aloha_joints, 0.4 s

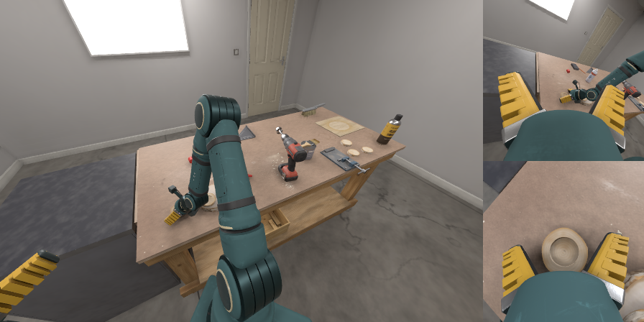R joints 41 29 3 136 158 32 -23, 452 -367 913, 68 -1 -73, -1 -100 0, 87. L joints -19 8 -4 141 121 49 33, 436 -39 1240, 47 -88 -7, -85 -47 25, 87. Torso joints 148. Camera 39 -80 1554, 26 -71 -65, -94 -34 0
[-0.339, 0.144, -0.062, 2.453, 2.111, 0.853, 0.580, 1.00, 0.714, 0.513, 0.052, 2.379, 2.757, 0.567, -0.397, 1.00, 0.148]

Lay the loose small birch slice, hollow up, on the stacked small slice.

[-0.340, 0.146, -0.062, 2.451, 2.112, 0.852, 0.580, 1.00, 0.716, 0.514, 0.053, 2.376, 2.755, 0.565, -0.396, 0.68, 0.148]
